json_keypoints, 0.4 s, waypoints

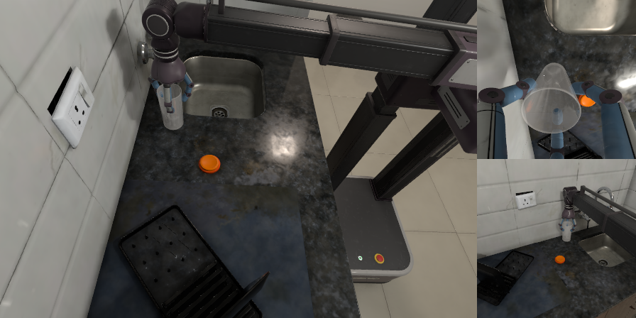R -22 -920 154, 0 0 -100, 50 86 0, 58, tips 0 -44 147, 28 18 146, -28 18 146. Camera 576 -786 735, -57 8 -82, 0 99 10
{"arm": {"points": [-22.0, -920.0, 274.2, -41.2, -953.2, 154.0, -2.1, -886.0, 154.4], "thumb": [0.0, -44.3, 146.6], "index": [28.1, 17.7, 146.2], "middle": [-27.9, 17.9, 146.0]}}

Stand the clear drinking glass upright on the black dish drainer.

{"arm": {"points": [10.0, -923.3, 274.8, -5.6, -950.3, 154.6, 26.2, -895.7, 154.9], "thumb": [0.0, -17.8, 139.9], "index": [5.1, -3.2, 134.2], "middle": [-6.0, -4.0, 134.0]}}
